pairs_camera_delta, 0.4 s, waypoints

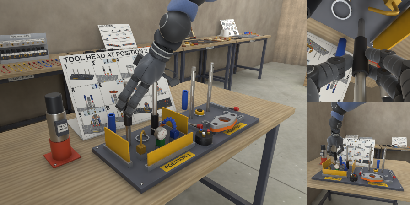R -73 11 704, -48 75 46, -32 34 -89, 16, tips 0 -19 176, 15 19 178, -15 19 178. Base. Camera 1213, 0 -93 -36

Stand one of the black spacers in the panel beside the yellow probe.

position x=+3 y=-156 z=-59 rotation rx=-0.1 ry=+0.1 rz=-0.3 grip=-15 thumb thumb_x=+0 thumb_y=+10 thumb_z=-4 index index_x=+0 index_y=-8 index_z=-3 middle middle_x=+0 middle_y=-8 middle_z=-3 | base forward=+0 left=+0 turn_left=+0.0
